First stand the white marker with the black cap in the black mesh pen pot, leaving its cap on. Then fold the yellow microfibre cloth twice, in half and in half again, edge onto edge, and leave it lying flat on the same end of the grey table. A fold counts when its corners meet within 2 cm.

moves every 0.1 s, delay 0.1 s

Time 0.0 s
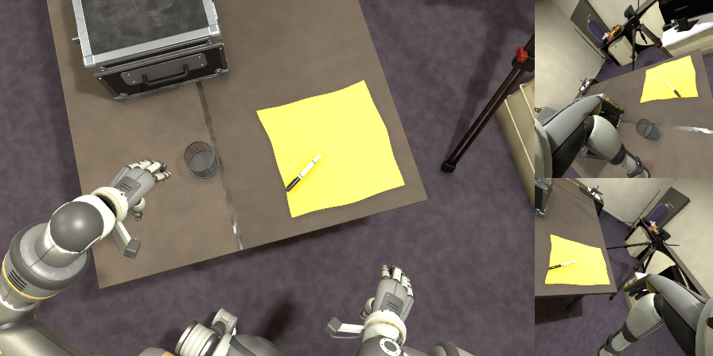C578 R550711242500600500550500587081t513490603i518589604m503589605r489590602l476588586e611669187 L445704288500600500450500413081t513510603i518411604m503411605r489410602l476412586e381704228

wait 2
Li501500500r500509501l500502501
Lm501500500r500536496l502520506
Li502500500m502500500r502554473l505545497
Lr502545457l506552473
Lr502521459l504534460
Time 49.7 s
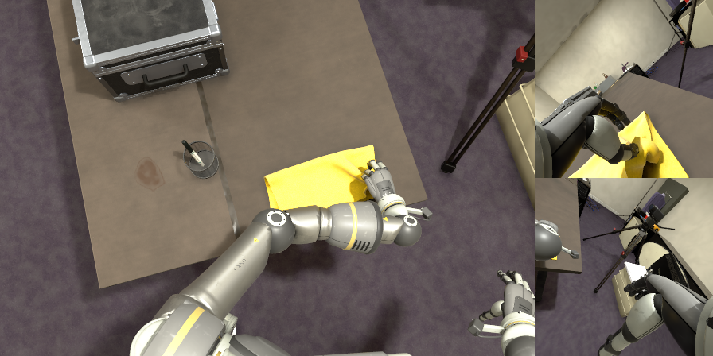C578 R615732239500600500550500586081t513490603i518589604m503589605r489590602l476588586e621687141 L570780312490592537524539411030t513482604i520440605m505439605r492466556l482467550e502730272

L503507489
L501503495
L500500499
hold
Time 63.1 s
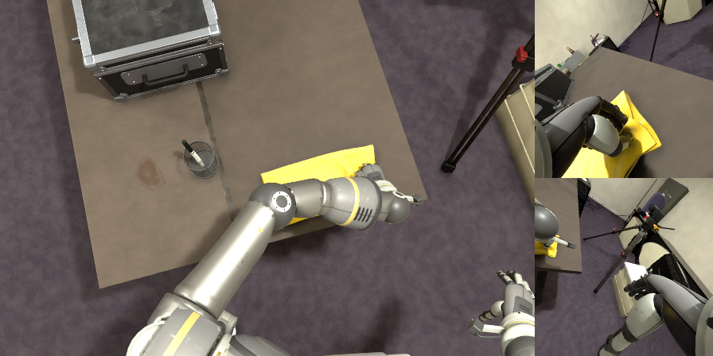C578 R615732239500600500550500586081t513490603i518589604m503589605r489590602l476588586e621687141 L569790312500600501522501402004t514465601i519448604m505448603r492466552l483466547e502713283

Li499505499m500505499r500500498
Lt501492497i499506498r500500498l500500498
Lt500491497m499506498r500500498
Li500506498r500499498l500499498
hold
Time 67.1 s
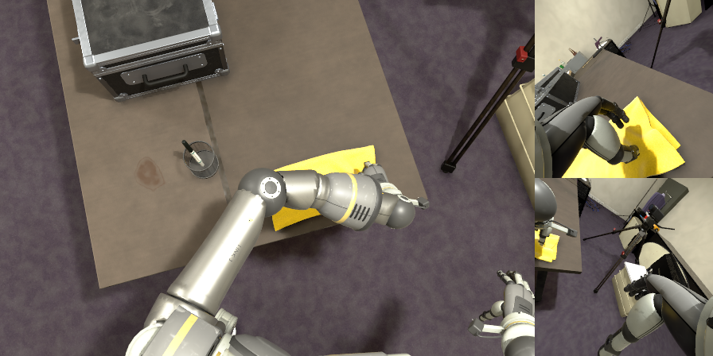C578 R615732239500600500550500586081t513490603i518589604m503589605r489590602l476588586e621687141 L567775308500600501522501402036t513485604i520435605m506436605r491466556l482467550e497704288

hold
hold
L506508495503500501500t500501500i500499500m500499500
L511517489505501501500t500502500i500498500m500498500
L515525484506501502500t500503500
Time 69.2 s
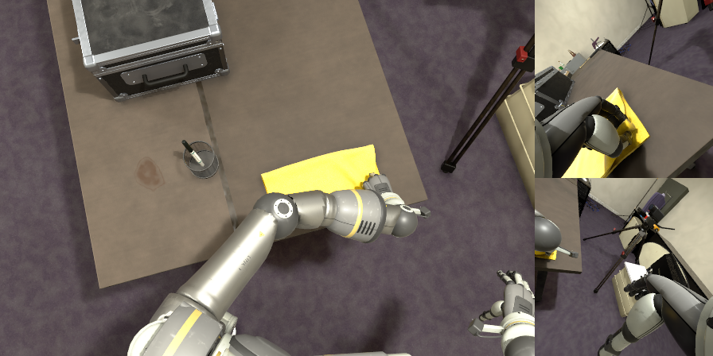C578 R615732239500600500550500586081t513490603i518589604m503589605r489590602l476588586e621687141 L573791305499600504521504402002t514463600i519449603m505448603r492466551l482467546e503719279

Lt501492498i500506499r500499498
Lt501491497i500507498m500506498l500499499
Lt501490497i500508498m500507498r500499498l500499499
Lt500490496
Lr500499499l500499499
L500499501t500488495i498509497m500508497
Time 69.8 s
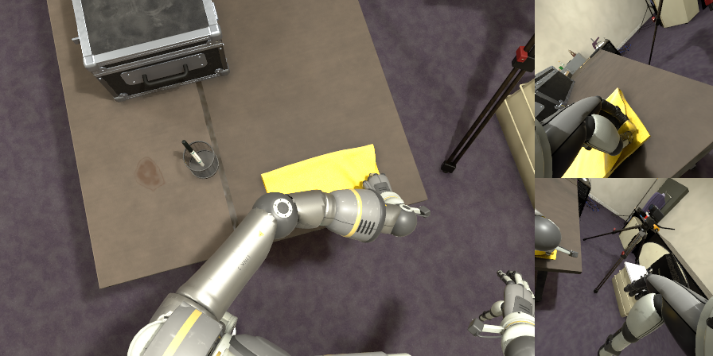C578 R615732239500600500550500586081t513490603i518589604m503589605r489590602l476588586e621687141 L572791306499600504521504402001t515464602i520450605m505450604r492465548l482466543e503719279

L499494504r500499499
L498488508r500499499
L497485510m499508496
L497486510i499510497
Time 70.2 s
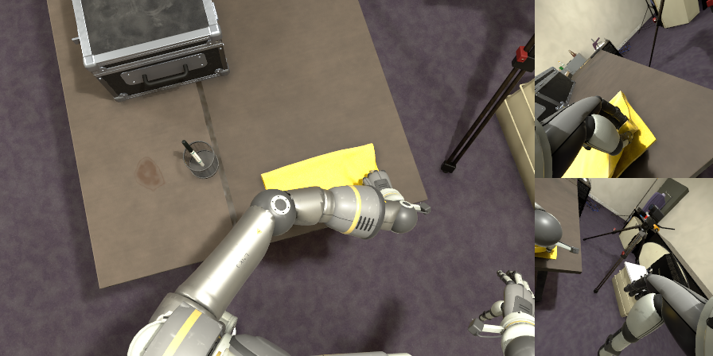C578 R615732239500600500550500586081t513490603i518589604m503589605r489590602l476588586e621687141 L572787308500600504521504402001t514464602i519450605m506450605r492464547l482465543e502718280

L498491506
L499497502
Lm500509496
Lt501487494
hold
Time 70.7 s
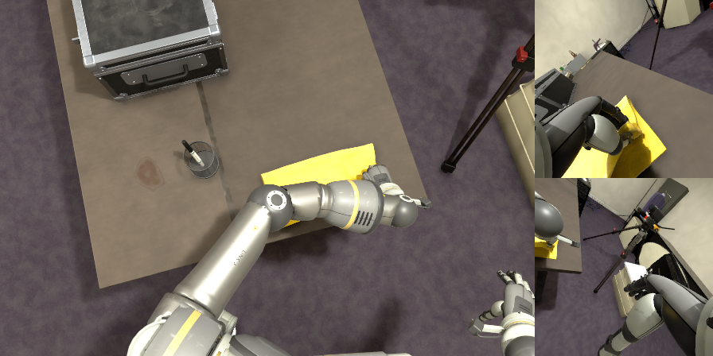C578 R615732239500600500550500586081t513490603i518589604m503589605r489590602l476588586e621687141 L571784310499600504521504402001t514464602i520450605m505451604r492464547l482465543e500716283

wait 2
L501505501
L502511501499499500500
L502513501
L502512501499498500500
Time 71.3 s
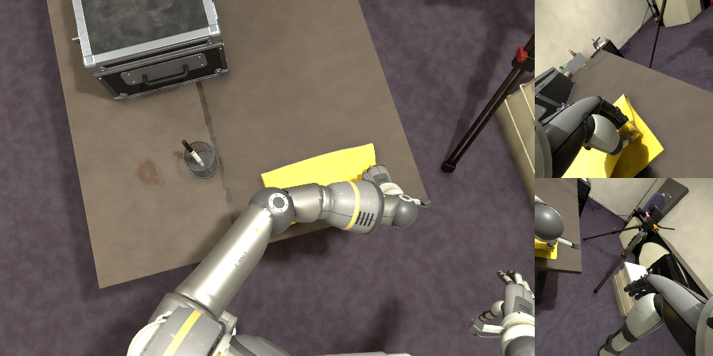C578 R615732239500600500550500586081t513490603i518589604m503589605r489590602l476588586e621687141 L572787310499600503522503402001t515464602i520450605m506451604r492464547l482465543e501717281

L502507499t500492497i499507497m499506497r500501501l500500501
L502502495t499501501i500502499m499501500r500502505l501501505
L502500494t498511503i500495500m500495501r500503506l500501504
L501500494t498509502i500498500m500497500r500501507l501502506
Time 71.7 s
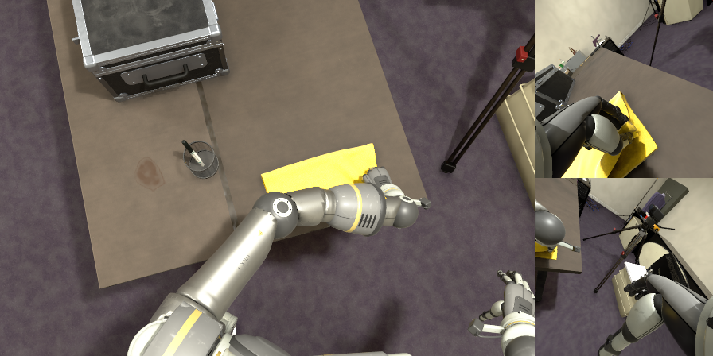C578 R615732239500600500550500586081t513490603i518589604m503589605r489590602l476588586e621687141 L572789309499600502523502403003t514466603i520450605m505450605r492466550l482466545e503719279

L501500494t498512501i500494500m500494500
L501500495t499504500i500499500m500499500
L501499495t500504500i500497500m500497500l500500501e502496500
L501496496t500505500i500495500m500495500
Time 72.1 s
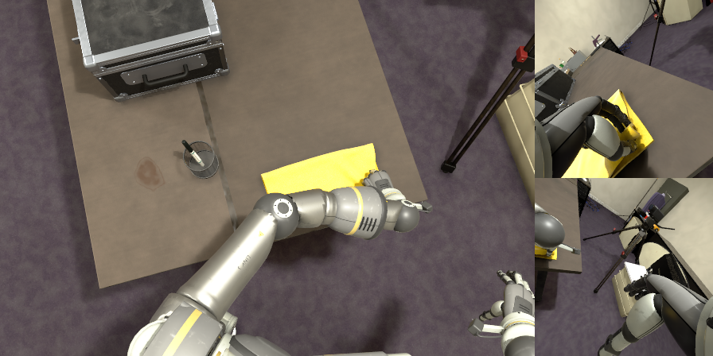C578 R615732239500600500550500586081t513490603i518589604m503589605r489590602l476588586e621687141 L573789307499600502523502403018t512477604i520445605m505446605r492466555l482468550e503719279

L501488497t500508500i500491500m500491500
L499481498t500501500i500499500m500499500
L496474499t500502500i500498500m500498500
L494471499t500501500i500499500m500499500
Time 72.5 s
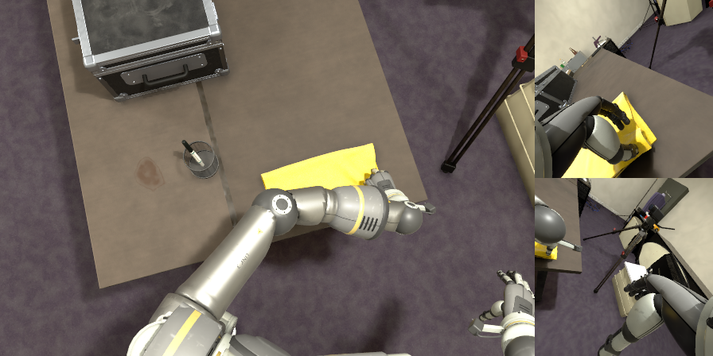C578 R615732239500600500550500586081t513490603i518589604m503589605r489590602l476588586e621687141 L573783306499600502523503403029t512481604i520440605m505440605r492466555l482467550e503716281

L493474500
L495482500
L497491500
hold
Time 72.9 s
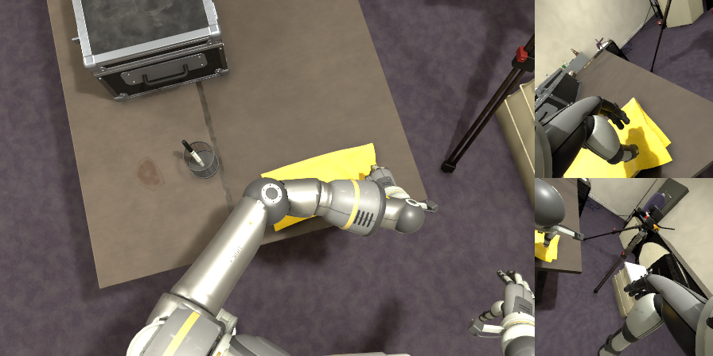C578 R615732239500600500550500586081t513490603i518589604m503589605r489590602l476588586e621687141 L570774305500600502523502403032t512483604i520438605m505438605r492466555l482467550e499711285

hold
L500500500
hold
Rr500499500
Ri501500500m501500500r500483501l501493503
Ri502500500r501456489l503469505
Rm502500500r502447464l506449489
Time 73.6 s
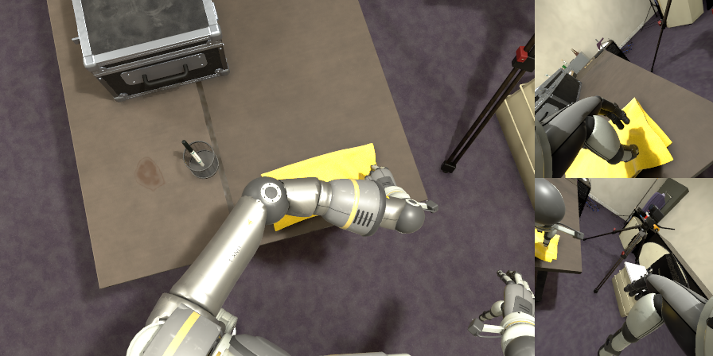C578 R615732239500600500550500586081t513490603i518589604m503589605r489589602l476588586e621687141 L570774305499600502523502403032t512483604i520438605m505438605r492466555l482467550e498711285

Rr502463455l505454465
Rr501486465l504476460
Rl501496475
Rr500500496l500501491
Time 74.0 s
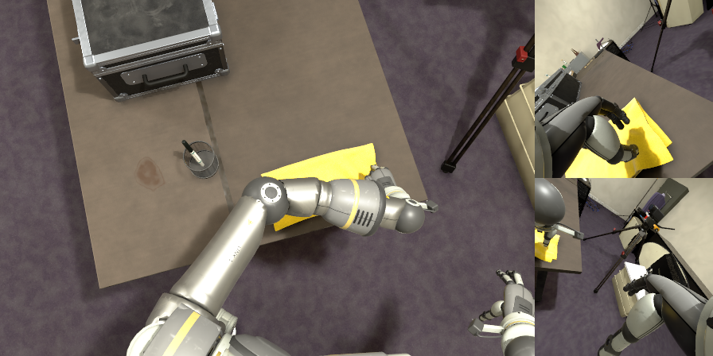C578 R615732239500600500550500586081t513490603i520589604m505589605r491533560l483532559e621687141 L570774305499600502523502403032t512483604i520438605m505438605r492466555l482467550e498711285

Rt500501500i500496501m500498500r500501498 L498500499t500501500
Rt500505501i500492501m500495500 L486500495501500500500e489497508
R499501502500499500500t500508501i500489501m500492500l500500499 L472500491t500502500i500499500m500499500e477497514
R492507511501496500500t500510501i500489500m500490500 L460500486501500501500e467500516
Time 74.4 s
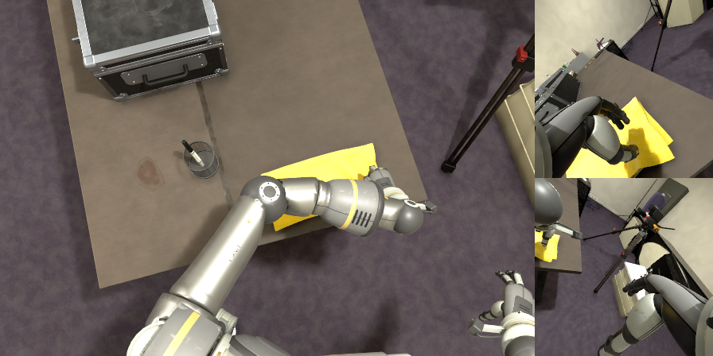C578 R615732239500600500550500586081t513491604i520585605m505588605r491534556l482533551e621687141 L568774304499600503523503403032t512483604i520438605m505438605r492466555l482467550e497711287

R486516523501492500500t500511500i500490500m500489500 L453500483502499501500i500498500m500498500e463502515
R480523533502489500500t500511500i500490500m500489500 L450501482e461502513
R477526539502487499500t500511500i500495500m500489500 L450501483502499500500t501502500i500498500m500498500e461502511
R475527540502486499500t500506500i500496500m500495500 L450500482502499501500i500499500e463502509
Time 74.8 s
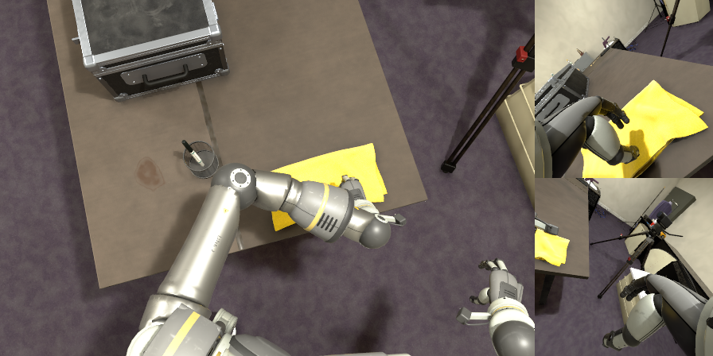C578 R610738247500600501541499591057t513504604i520571605m505575605r491534555l482533550e623690149 L549774298499600505524506403035t512485604i520436605m505437605r492466555l482467550e481711293

R475528541502486500500t500505500i500497500m500495500 L450500482502499501500i500499500e464502507
R476528541503486500500t500507500i500495500 L450500482501499501500t500501500i500499500m500499500e464501505
R475528541503486500500t500501500i500499500m500499500 L450500482501499501500t500502500i500498500m500498500e464501502
R475527541503487500500t500503500i500498500m500498500 L450501482502499501500e465502500
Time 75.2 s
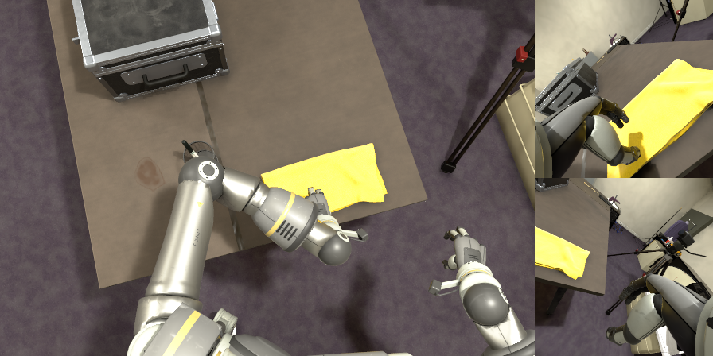C578 R601748263500600504524496597044t513511604i520567605m505568605r491534555l482533550e625697167 L530774291498600508525508403038t513486604i520435605m505435605r492466555l482467550e465712296

R475528541503487500500t500498500i500501500m500499500 L453501483502499501500e466502499
R476528541503486499500 L462501487501499501500e473501499
R476527540503486499500 L473500491
R476528540502486500500m500501500 L486500495
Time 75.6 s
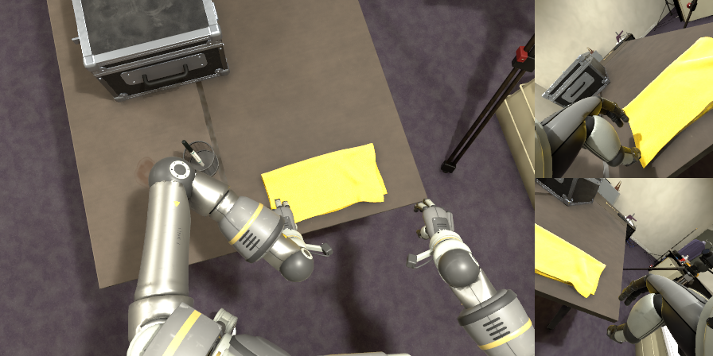C578 R589761283499600508501492600041t513513605i520566605m505566605r491534555l482533550e622705185 L508774283497599511526511404042t513488604i520434605m505433605r492466555l482467550e451712296

R477526539502487500500 L495500498
R481521532502489500500
R486515522502493500500
R493507511502496500500
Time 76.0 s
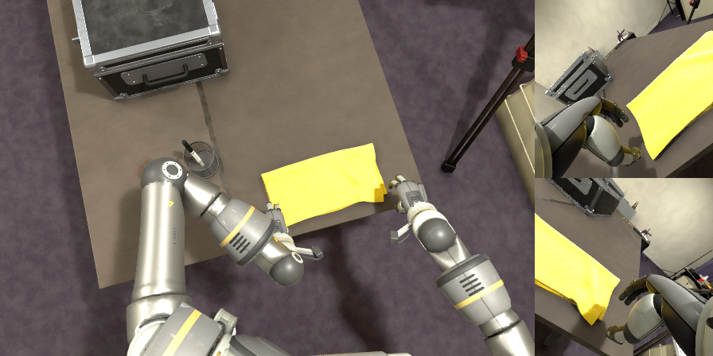C578 R580771297498599510484490598042t513512604i520566605m505567605r491534555l482533550e615710202 L505774282497599511526511404042t513488604i520434605m505433605r492466555l482467550e448712296

hold
R501500500
R500500500
R499503500 L501503501
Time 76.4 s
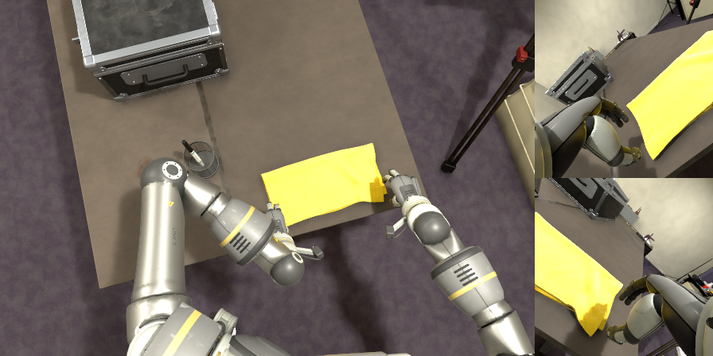C578 R577774301497599512479488597042t513512604i520566605m505567605r491534555l482533550e613711204 L505774282497599511526511404042t513488604i520434605m505433605r492466555l482467550e448712296

R494515501499500500500 L504515503
R489528502498500499500 L508528505499500500500
R488533502 L508533506e508512496
R491529501 L506529505e507510497
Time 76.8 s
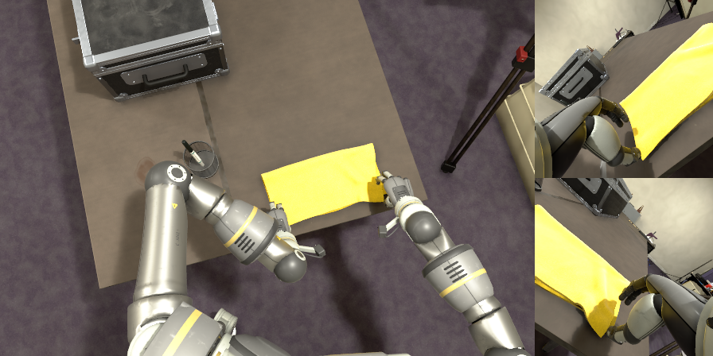C578 R574782302498600510479490597042t513512604i520566605m505567605r491534555l482533550e611715206 L507782283497599510526510404042t513488604i520434605m505433605r492466555l482467550e450715295

R495522500 L503523502500500499500e505509497
R497518501499500500500t500502500i500498500m500498500 L501518501499500499500t500498500i500502500m500502500
R499510503498500500500t500501500i500499500 L500510503498500499500t500499500
R499502504497500499500t500506500i500497500m500497500 L499502504497500499500t500493500i500503500m500503500l500500499
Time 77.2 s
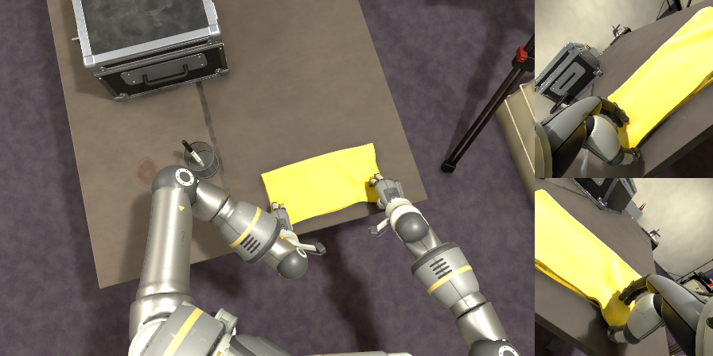C578 R572791302498600509479491597042t513512605i520566605m505567605r491534555l482533550e607720208 L508790284497600509527509404041t513488604i520434605m505434605r492466555l482467550e452719294

R499499505496500499500t500501500m500499500 L498499505496500499500t501485498i499506500m500506499r500500498l500500498
R499500506496500499500t500504500i500496500m500496500 L498500506496500499500t501478495i499510499m500509498
R499500506t500506500i500495500m500493500 L499500506t501480494i499510498m500510497r500500497l501500498
R499500505t500509500i500494500m500491500 L499500506t501486496i499510498m499509498l501499498
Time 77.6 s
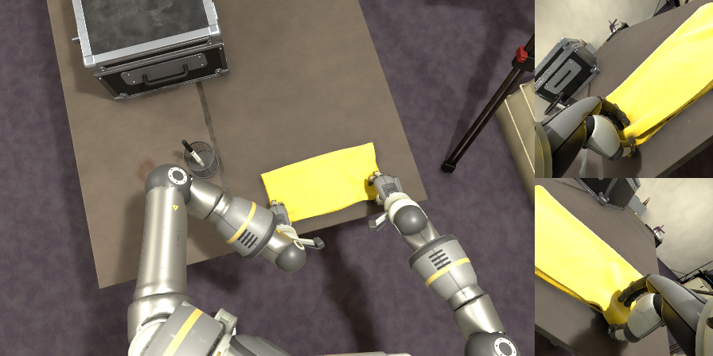C578 R572791304499600504479496598033t513516605i519561605m505562605r491534555l482533550e605719212 L508791287499600504527504404016t514471602i519442605m505442604r492466554l482467548e449718294

R499500505t500511500i500492500m500490500 L499500506t501492498i500508498m499507499r500500498
R499500505t500504500i500495500m500495500 L498500505r500500498l500500498
R499500504t500504500i500495500m500495500 L499500503t500494499i500506499m500505500r500500498l500500498
Rt500504500i500495500m500495500 L499500502t500493498i499506499m500505499r500500498
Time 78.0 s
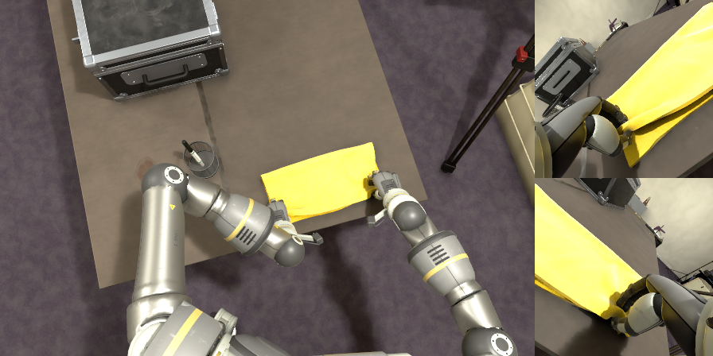C578 R571791306499600504478496598016t513525605i519553605m505553605r491534555l482533550e604719214 L507791289499600504527504404002t514463600i519448603m505449603r492466551l483467546e448717294

Rt500505500i501495500m500495500 L500500501i499507499m500506499r500500498l500500498
Rt500505500i500495500m500495500 Lt501491497i499508498m500507498r500500498
Rt500506500i500494500m500494500 Lr500499498l500499498
Rt500507500i500494500m500494500 Lt501490496i499508497m500507497l500499499
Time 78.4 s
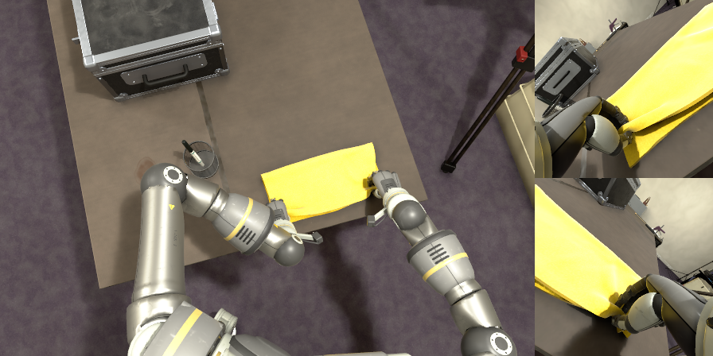C578 R571791307499600504479496598008t513528605i520549606m505549606r491534555l482533550e603719214 L507790289499600504527504404001t514464601i519449605m505450604r492466549l482467544e447717294

Rt499508499i500493499m500493499 Lt501489496i499509497
Rt499505498i500492498m500492498 Lr499499499l500499500
Rt500510497i499494498m500495497
Rt501518494i497493497m499492495r500500499l500500499 Lm500508497
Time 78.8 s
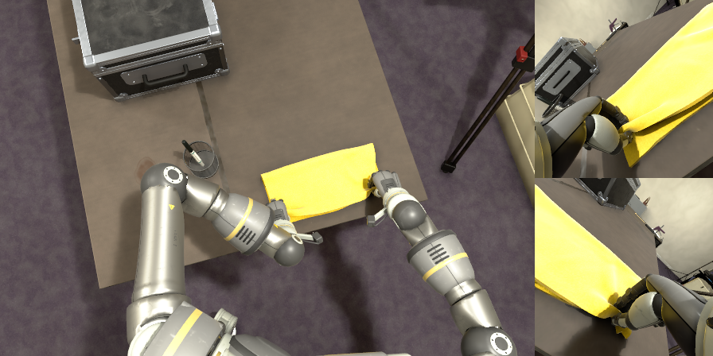C578 R571790307499600504479496598005t513527606i521544606m506546607r491534555l482533550e603719214 L507791289499600504527504404001t514463602i519449605m505450604r492465547l482465543e447717294

Rt502527491i496490496m498489494r500500497l500500498 L500500500t501489495i499510497r500499499
R500497503t502529489i496488495m498487493l501500498 L499496502
R500492507l501500498 L498491506t500488495
R500487511r500500498l501501498 L497488508
R500486512r500500498 L496487508m499509496e494488503
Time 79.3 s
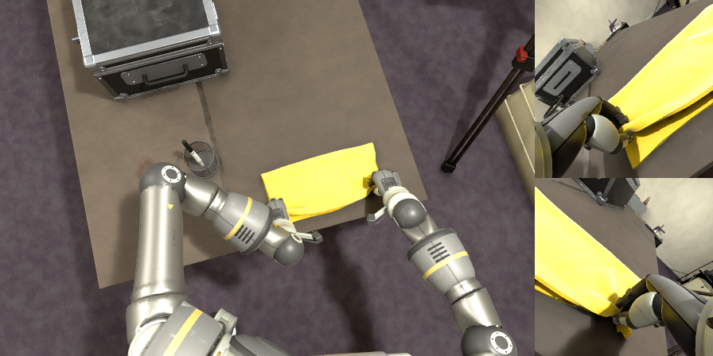C578 R571789308499600504479496598002t512531606i520545606m505546607r492534553l482533548e603718215 L507789290499600504526504404001t515464602i520450605m505450604r492464547l482465543e446715294

R500486511500500500500r500500498l500500498 L497487507i498510496
R500488509r500500498l500500498 L497488507
R501492506r500500498 L498492505
Rr500501498l500500498 L499497502
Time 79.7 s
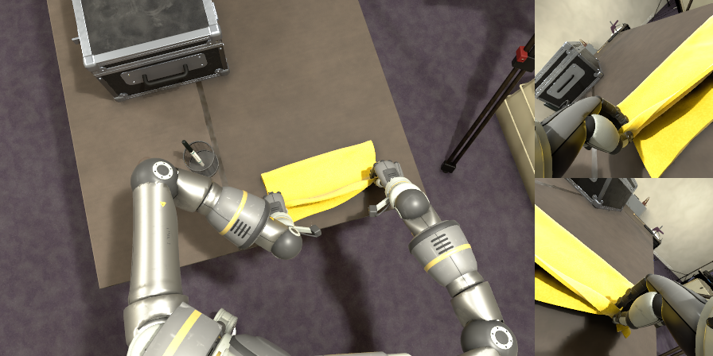C578 R571784312499600504479496598002t512531606i520545606m505546607r492534550l482534546e602715218 L505783293499600504526504404001t514464602i519450605m505451604r492464547l482465543e443711295

R500500500r500501498
Rl500501498
hold
R500500500r500501499
R500504497 L500500499
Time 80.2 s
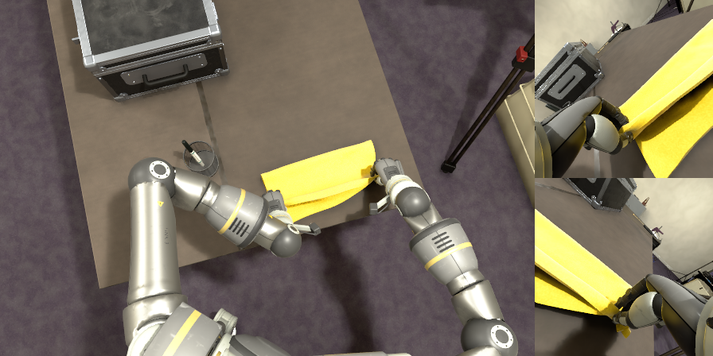C578 R571783313499600504479496598002t512531606i520545606m505546607r492535548l482535543e602715219 L505783294499600504527504404001t514464602i519450605m505451604r492464547l482465543e443711295

R500509493 L499500499
R500513490 L498500498
R500513490 L498500498
R500513490 L498500498
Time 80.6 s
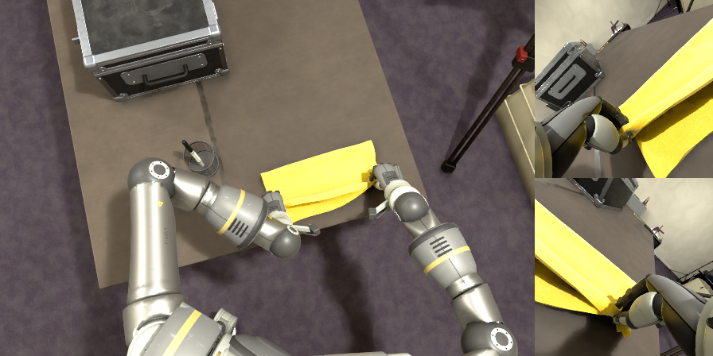C578 R571786310499600504479496598002t512531606i520545606m505546607r492536547l482535543e603716217 L505783293499600504527504404001t514464602i519450605m505451604r492464547l482465543e443711295

R500512490 L499500498
R500508492t502523491i497490496m500489494r500500501l500500501
R501503494t501515495i498493497m500492496r500498502l500500502
R501501495t500503498i500501499m500500498r500499505l501498506 L499500500
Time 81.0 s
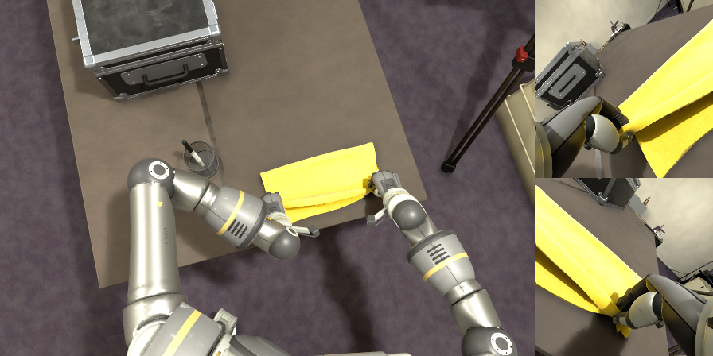C578 R571790306499600504479496598002t513531606i520545606m506546607r492536548l482535543e604719214 L504782292499600504527504404001t514464602i519450605m505451604r492464547l482465543e442711295

R501502494t500501499i500502499m499499499r500499507l500499504
R501502494t500502499m500500499
R502501494501500500500t500503499i499499499m500498499l500500501
R502501494t500500498i499502498m500502498l500500501
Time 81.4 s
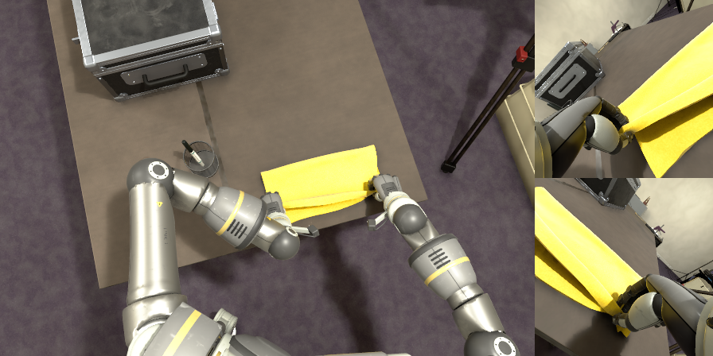C578 R572790304499600504479496598006t513530605i520549606m505548606r492534555l482534548e605719212 L504782292499600504527504404001t514464602i519450605m505451604r492464547l482465543e442711295

R502501494502500501500t500501498i499501499m500501498
R501501496502500501500t500499498i500502499m500503498l500500501 L500500500
R501501497502500501500t500495499i500505499m500506499
Rt500490500i500509500m500510500l501499501
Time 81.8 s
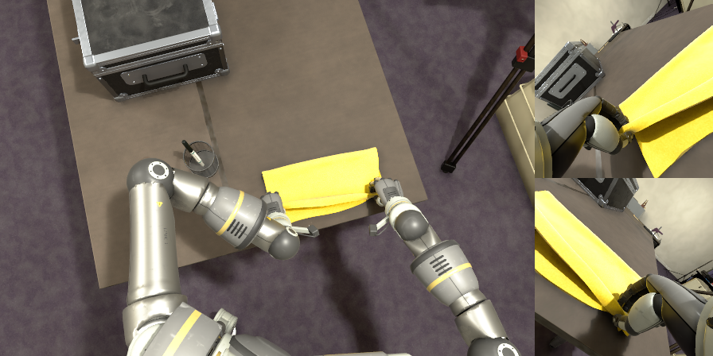C578 R572791302498600507479493597009t513529603i520551605m505551604r492534555l482533549e606720209 L504783292499600504527504404001t514464602i519450605m505451604r492464547l482465543e442711295

Rt499487500i499513500m500512501
Rt500488501i499516500m500514501
Rt500490501i499516499m500514500
Ri499513499m499512500
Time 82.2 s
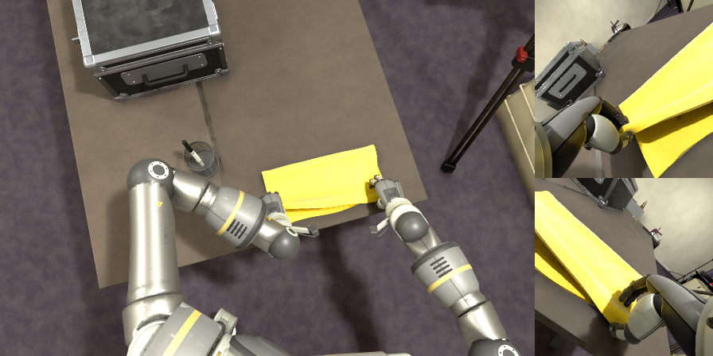C578 R572791302498600507479492597033t512517604i519563604m505562605r492534555l482532550e607720209 L504782292499600504527504404001t514464602i519450605m505451604r492464547l482465543e442711295

Ri501502500
Rt500499500i501495501m500499500
Rm501495501
Ri500495501m501494501
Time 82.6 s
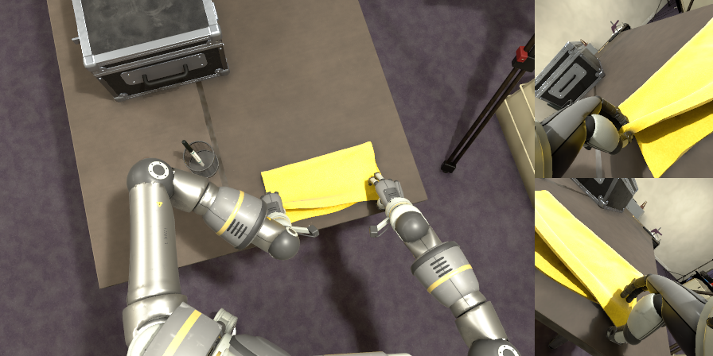C578 R572791302498600507479492597047t513511604i520570604m505572604r492534555l482532550e607720209 L504782292499600504527504404001t514464602i519450605m505451604r492464547l482465543e442711295

hold
hold
R500501501499500499500
R499501503498500499500t500504500i500496500m500496500
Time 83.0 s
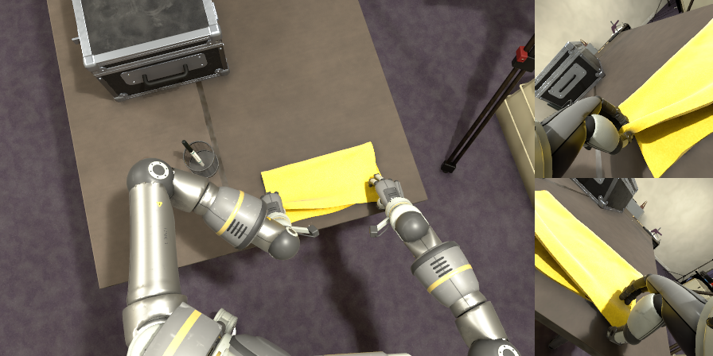C578 R572791302498600507479492597044t513511604i520567605m506567605r492534555l482532550e607720209 L504782292499600504527504404001t514464602i519450605m505451604r492464547l482465543e442711295

R499500504496500499500i500495500m500495500
R499499505494500499500t500506500i500495500m500495500
R499499506493500499500i500496500m500495500
R499499506494500499500t500505500i500495500m500495500
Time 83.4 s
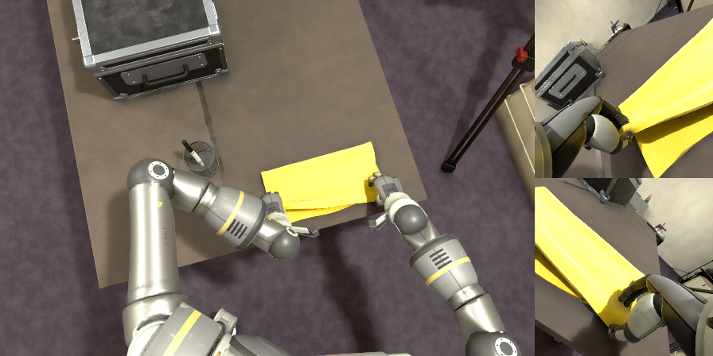C578 R572791304499600501479499598034t513516604i520562605m506562605r492534555l482532550e605718212 L504782292499600504527504404001t514464602i519450605m505451604r492464547l482465543e442711295

R499500505495500499500t500507500i500496500m500495500
R499500505496500499500t500505500i500495500m500494500
R499500505497500499500t500507500i500493500
R499500505t500504500i500496500m500495500
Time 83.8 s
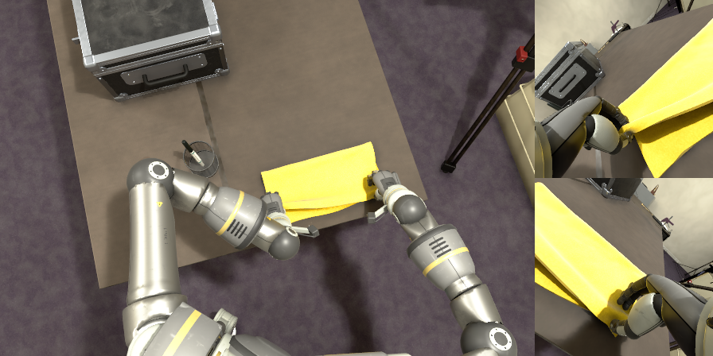C578 R571790305501600494479506598021t513522604i519556605m505555605r492534555l482532550e603717217 L504783292499600504527504404001t514464602i519450605m505451604r492464547l482465543e442711295

R499501503t500504500i500496500m500495500
R499501502t500504500i500496500m500496500
Rt500505500m500495500
R500500501t500505500i500496500m500495500
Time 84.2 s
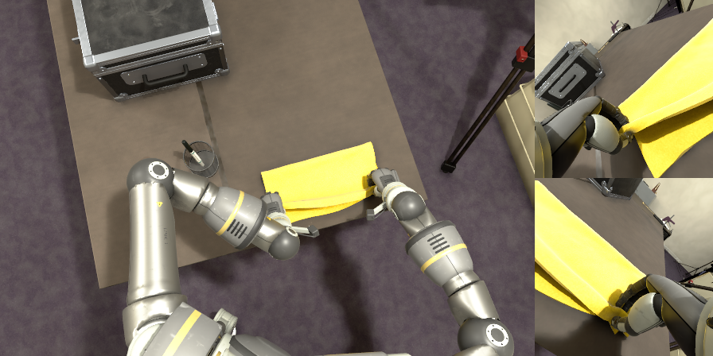C578 R571790307501600493479507597011t513527605i520550605m505550605r492534555l482532550e601716219 L504782292499600504527504404001t514464602i519450605m505451604r492464547l482465543e442711295

Rt500505500i500496500m500495500
Rt500506500i500495500m500495500
Rt500507499i500495500m500494499
Rt500509499i500494500m500493499
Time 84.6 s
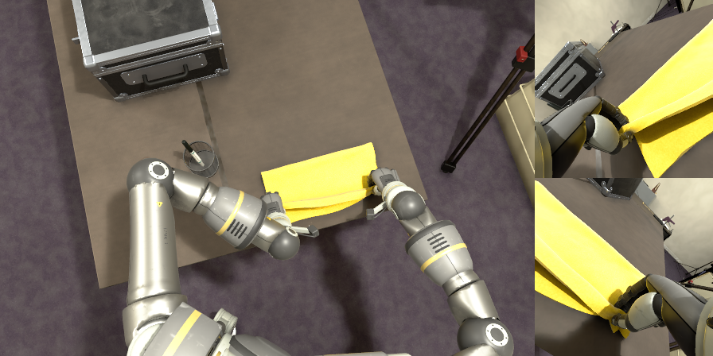C578 R571790307501600493479507597006t513528606i520547606m506547606r492534555l482532550e601716219 L504782292499600504527504404001t514464602i519450605m505451604r492464547l482465543e442711295

Rt500505499i500493499m499493499
Ri500492498m499498499
Rt500513497i499494498m499494497
Rt501522493i497492497m499491495r500500498l500501499
